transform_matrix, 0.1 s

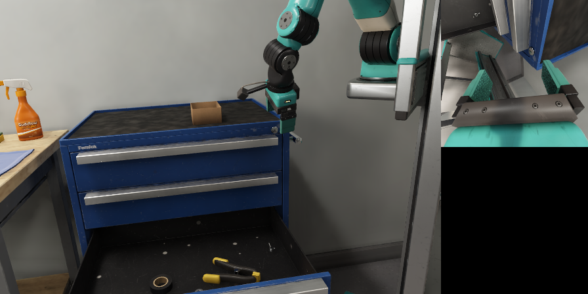R 432 159 435, 21 -40 -89, 70 -58 42, 94. Camera 25 980 639, 58 -76 -30, -81 -59 -5
matrix: 0.686 0.698 0.209 0.432 0.711 -0.579 -0.399 0.159 -0.157 0.422 -0.893 0.435; gripper: 0.094

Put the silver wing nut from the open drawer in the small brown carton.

matrix: 0.811 0.553 0.191 0.423 0.581 -0.723 -0.374 0.177 -0.069 0.414 -0.908 0.417
